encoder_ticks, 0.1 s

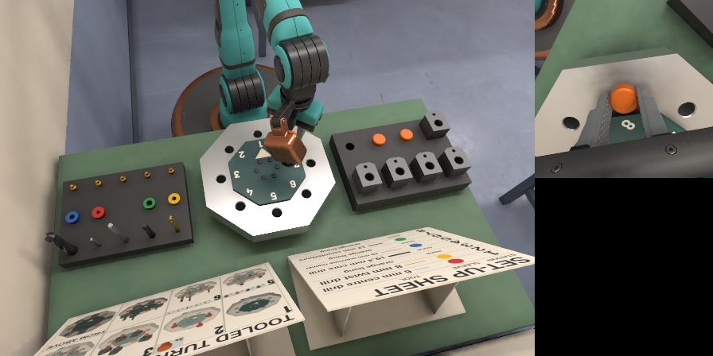R joints -19 -20 125 0 75 49, 426 124 92, 0 0 -100, 50 87 0, 30. Camera 905 34 777, -47 4 -88, 3 100 3
1834,1824,3467,2047,2898,2602,30

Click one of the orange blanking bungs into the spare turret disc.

1835,1822,3467,2047,2900,2601,29
